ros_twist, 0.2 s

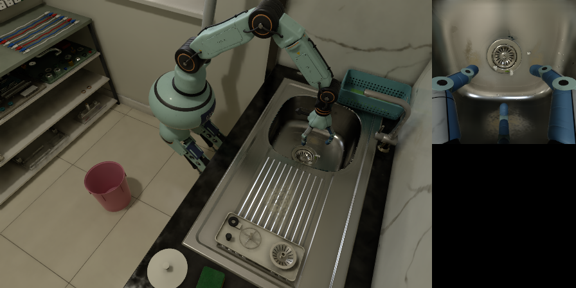R 543 23 784, 4 0 -100, 50 87 1, 100, tips 0 -58 147, 50 29 147, -50 29 146. Base. Camera 558 -891 1714, -31 56 -77, 88 47 -1

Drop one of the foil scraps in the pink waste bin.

twist: {linear: {x: 0.044, y: 0.015, z: -0.155}, angular: {x: 0.02, y: 0.15, z: 0.00}}
gripper: {position: 0.100}
thumb: {thumb_x: 0.000, thumb_y: 0.000, thumb_z: 0.000}
index: {index_x: 0.000, index_y: 0.000, index_z: 0.000}
middle: {middle_x: 0.000, middle_y: 0.000, middle_z: 0.000}
cmd_vel: {linear: {x: 0.000, y: 0.000}, angular: {z: 0.00}}
